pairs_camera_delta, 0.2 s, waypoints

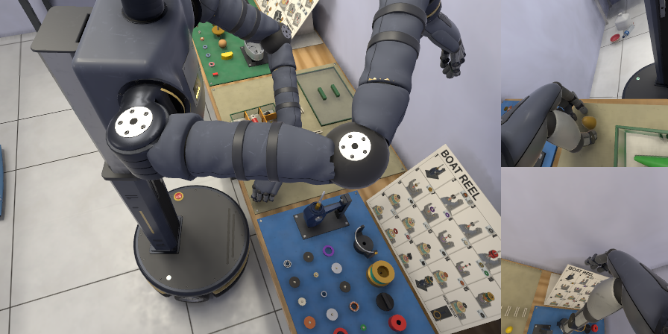R 349 -213 710, -3 53 85, 100 1 2, 96, tips 15 -12 123, 21 106 124, 4 106 125, -13 107 122, -28 104 102. L 35 87 1103, -4 55 84, 59 -66 46, 18, tips 15 -24 125, 15 -70 125, 6 -43 74, -9 -40 65, -21 -39 60. Base. Camera 1764, 3 -53 -85

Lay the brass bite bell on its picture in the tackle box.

R: position x=+0 y=+0 z=+0 thumb thumb_x=+0 thumb_y=+0 thumb_z=+0 | L: position x=+0 y=+0 z=+0 grip=-7 thumb thumb_x=+0 thumb_y=-6 thumb_z=+0 index index_x=+0 index_y=+4 index_z=+0 middle middle_x=+0 middle_y=+0 middle_z=+0 little little_x=+0 little_y=+0 little_z=+0 | base forward=+0 left=+0 turn_left=+0.0
